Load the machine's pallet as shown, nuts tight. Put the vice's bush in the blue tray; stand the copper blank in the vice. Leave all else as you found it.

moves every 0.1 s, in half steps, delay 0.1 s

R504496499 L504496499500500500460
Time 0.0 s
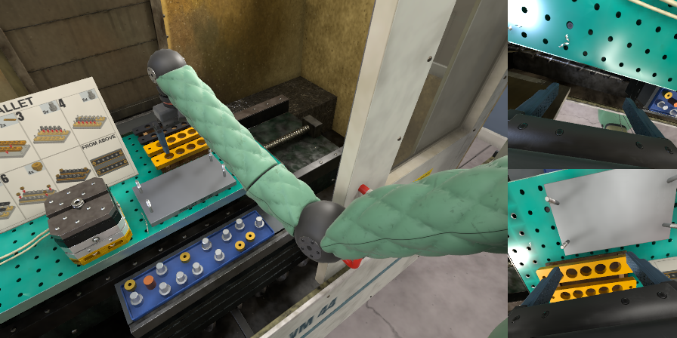C545 R451630417500600501419501441110e536620333 L362637297500600499581501559110e426620193

R502496496501498501500 L504496499500502500460
R499492487503494500500 L507498496500504500460e486486497
R495486474508488500500 L509500495500506500463e481478485
R490480460514480498500 L510500490500508500500e481478483
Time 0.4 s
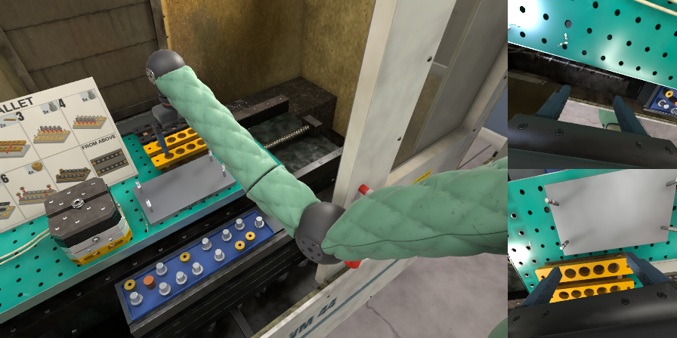C545 R450630416500600503421502439110e536621332 L362638297500600499582501558066e425619192

R491478447517474498500 L516500488500512500500e482480481
R496476438520470498500 L523502486500516500500e484478474
R506482434521470499500 L526502484500518500500e480470467
R514488428521470499500 L527504482500520500500e474462461
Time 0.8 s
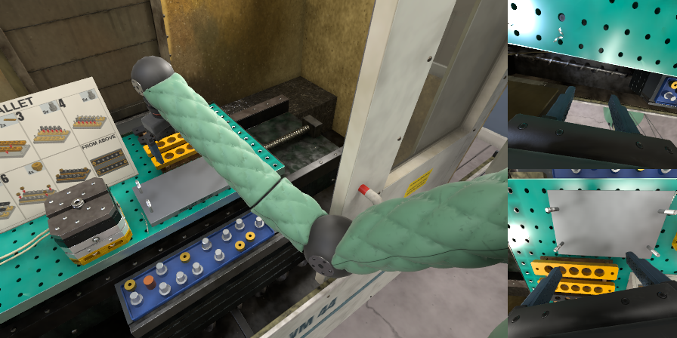C545 R448625402499598518436514424110e542628327 L366639294500600498588501548058e421613182

R527494424520470498500 L527502482500522500500e471454458
R536496422520468498500 L529502481501522499500e477460464
R546502420520468498500 L530500480501522499500
R557510418520470498500 L530500480500522500500
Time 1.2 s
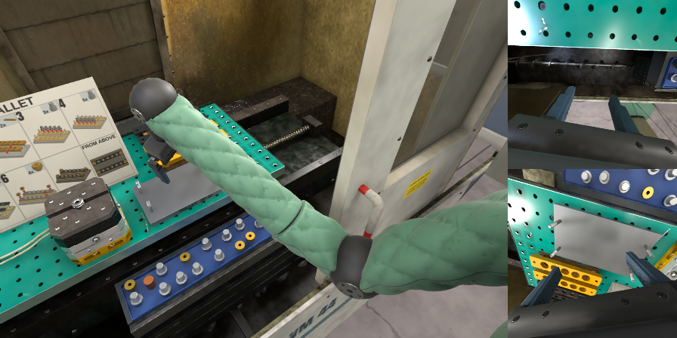C545 R455625386495594533455527415110e556638321 L372640290500600499594501534058e417605172

R566516418520470498500 L530500482500524500500
R573520423520470498500 L532500484500522500500
R581528426518472496500 L533498485500522500500
R584532431517474498500 L533496485500522500500
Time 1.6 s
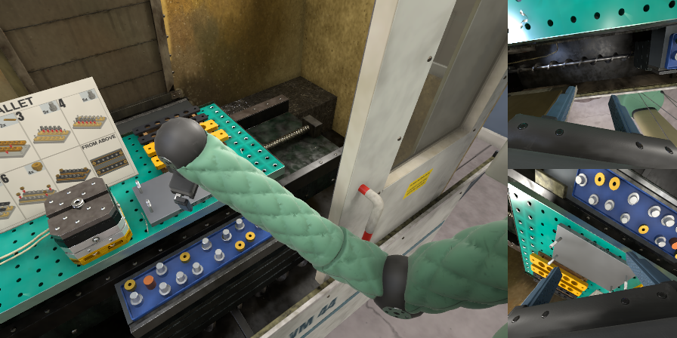C545 R467628371489589543472539412110e573645317 L377641287499600499598501520058e417603168

R584536437516474499500 L531496487500522500500
R583536443516476499500 L533494488500522500500
R589540446516478499500 L533492491500522500500
R593544447514478498500 L534494490499524499500
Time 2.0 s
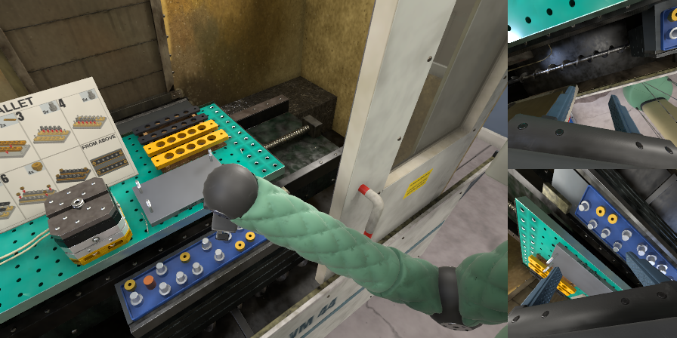C545 R484636357482584551488550414110e599652314 L384640285499600499600501504058e417600163

R590544450514478498500 L533492491499522499500
R587542453514478498500 L530488491500522500500
R586544457513480499500 L530488491500522500500
R590550461513480499500 L533490494500522500500
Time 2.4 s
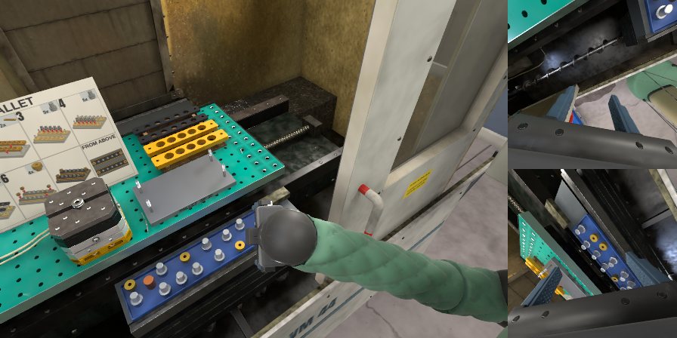C545 R504647346473578557504560420110e636651311 L391639283499600499599501485058e416596159

R591556463513480499500 L534492495500522500500
R591554465513482499500e631458507 L535490497500522500500
R590556464513482499500e626450510 L533488497500524500500
R591560465513482499500e621444509 L533488499500524500500
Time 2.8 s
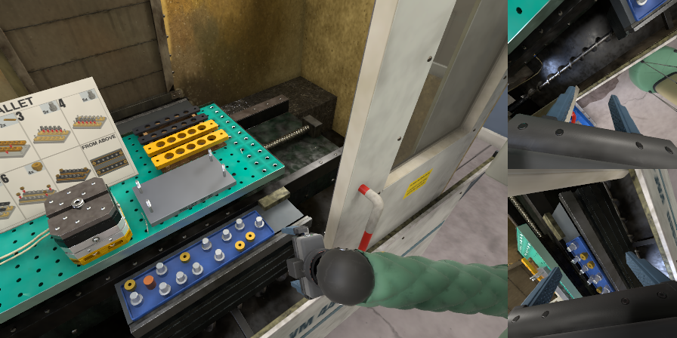C545 R523658338466573560515567427110e666642312 L398637282499600499595501469058e415594157

R588560468510484499500e610442508 L531488501499522499500
R587560470510484499500 L532490502499522499500
R587560475510484499500 L531488506500522500500
R591564474510484499500 L531488509501522499500
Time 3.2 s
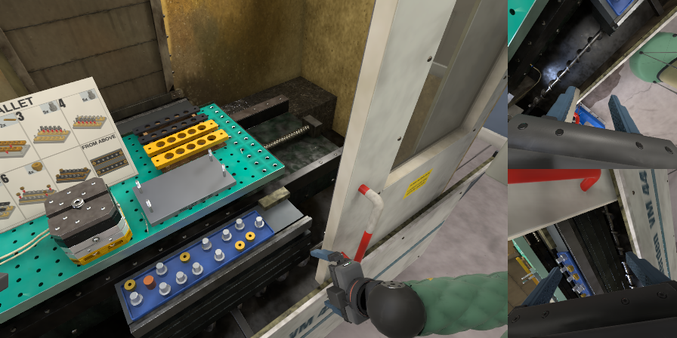C545 R539670332460569561523572434110e683633313 L403636282499600499590500456058e415592157

R591564477511484500500 L531486509501522499500
R591564480511484500500 L528488509500522500500
R591564482510484499500 L527488511500522500500e498510518
R590568484510486499500 L525488515500522500500
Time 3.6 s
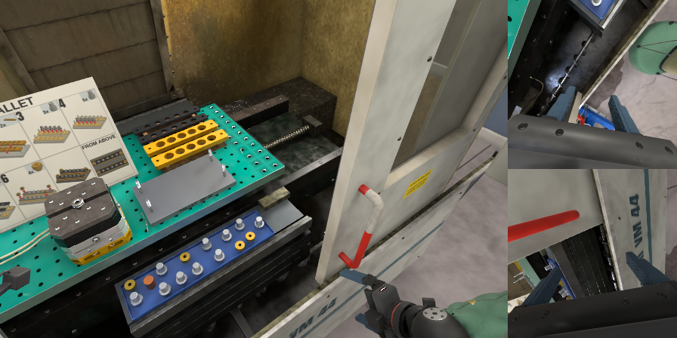C545 R560685327453564561531577444110e705615315 L410633285499600499580500441058e414592159

R588570485510486499500e544450514 L526490516500520500500
R587570487510486499500 L524490516500518500500
R585566491507486499500 L521490513500514500500
R584566489507488499500 L520492512500514500500
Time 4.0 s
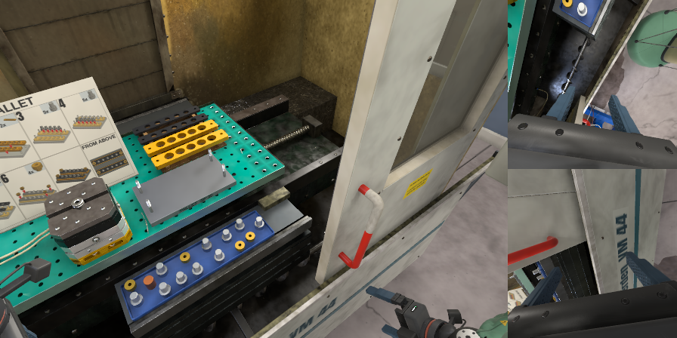C545 R577700325447560560537580453110e713605316 L414632288499600499572500431058e413594162

R574558490507490499500 L517492509500512500500
R558546491507492499500 L513492507500508500500
R540530495504494499500 L508494506500506500500
R527520496503496500500 L507496504
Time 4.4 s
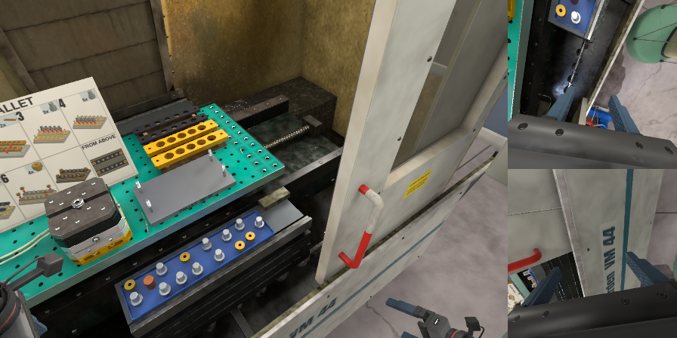C545 R590710323444558559540582459110e717601316 L417631290499600499567500426058e412594165

R516512499 L506496503500504500500
R507504499
hold
hold
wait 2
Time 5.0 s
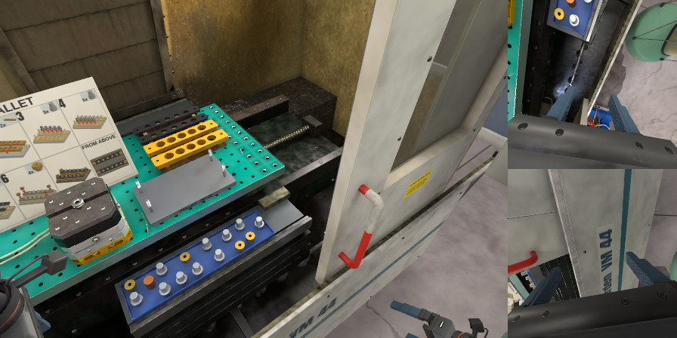C545 R592712323443557559541582460110e717601316 L417631290499600499566500425058e412595165

L503494497
R503498500
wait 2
R501498499
B501496498
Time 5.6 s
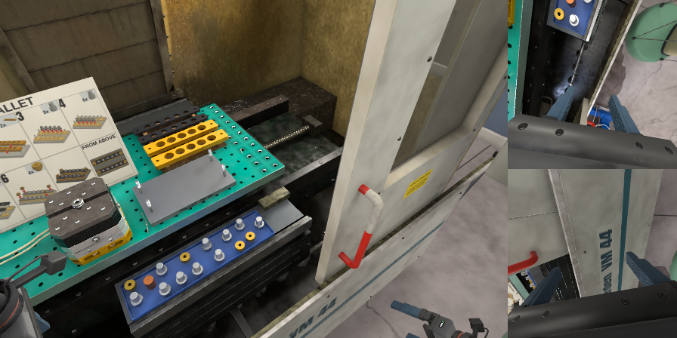C545 R592712323443557559541582460110e717601316 L417630290499600499566500425058e412594165

B505487493
B509474487
B513462482
B516453477
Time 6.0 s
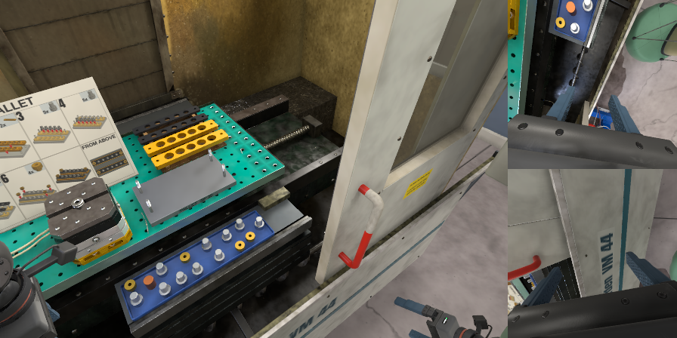C545 R598711328445557561540582459110e726601320 L423631300499600500564500423058e416595181

B518448474
B519445473
B517450476
R497494491 L497498489 B515456478
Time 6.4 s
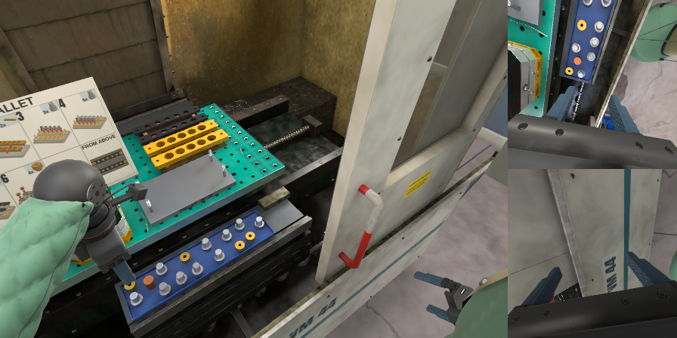C545 R619712346449557564536582455110e745601327 L442630331499600499558500419058e425594210

B511465482
B507477488
hold
hold
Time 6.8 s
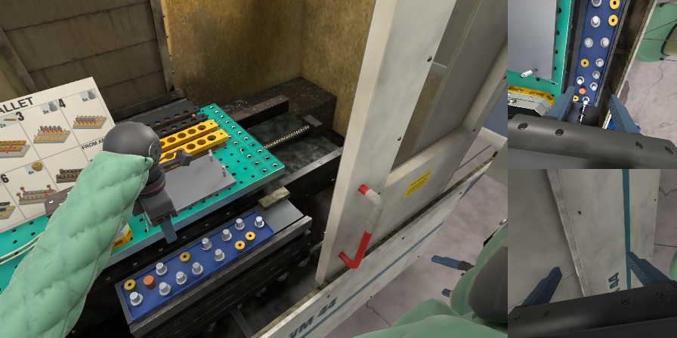C545 R631712354452557567534582454110e754601329 L454630346499600499555500416058e430594222

hold
hold
hold
hold
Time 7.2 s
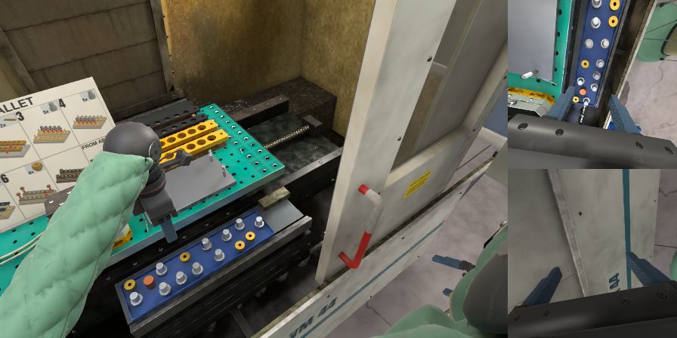C545 R630712354453557567534582454110e754601329 L453631346499600499554500416058e430594224

hold
hold
hold
hold
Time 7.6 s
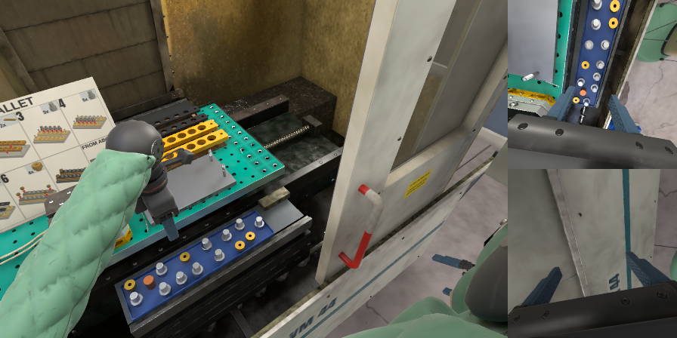C545 R631712354452557567534582454110e754601330 L454630347499600499554500416058e430594224

L500494508
L499492525
L500494552e489502558
L500498575e485502580
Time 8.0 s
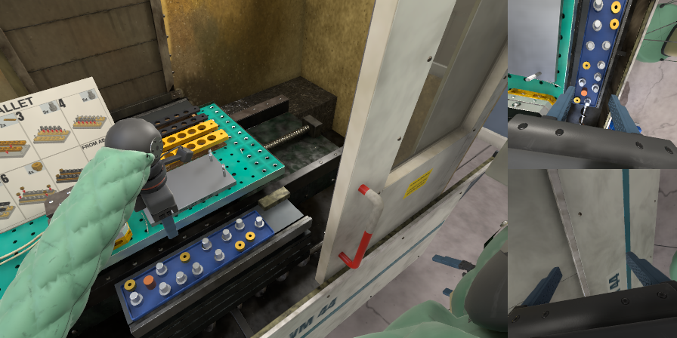C545 R631712354452557567534582454110e754601330 L453630349499600499554500416058e430596227

L498498593
L499500603
L497502607e497508610
L497506605e495496605
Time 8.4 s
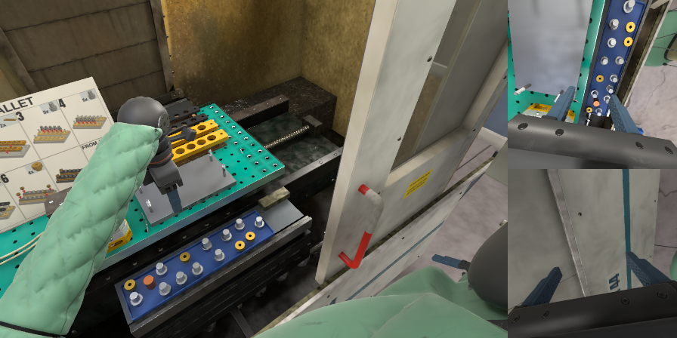C545 R631712354452557567534582454110e754601330 L453630370499600499554499416058e429599251

L495508605
L496510603503500500500
L496510606
L497512605
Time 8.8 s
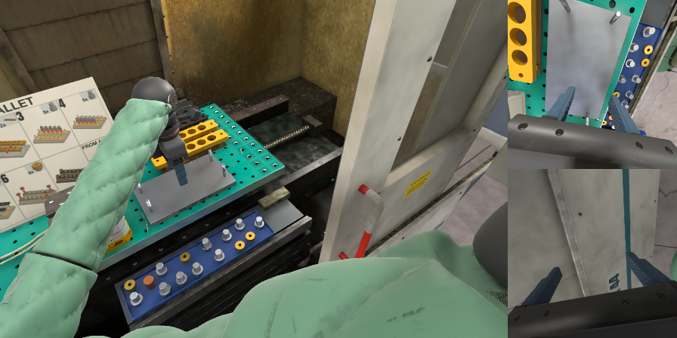C545 R631712354452557567534582454110e754601330 L452632390499600499554500416058e431600267

L497512605
L498512602
L496512595
L496512589
